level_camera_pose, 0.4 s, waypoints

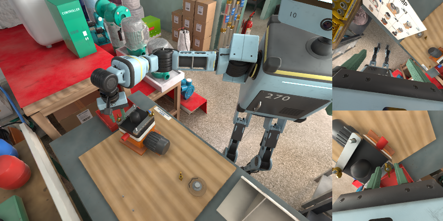R -231 582 491, 0 100 0, -94 0 -34, 35. L 414 293 242, 0 100 0, -96 0 28, 110. Base. Camera 772, -3 74 67, 100 3 0
R442645373500600500406500466035 L603573310500600500404500528110 B500500500

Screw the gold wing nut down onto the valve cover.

R442646373500600500406500465000
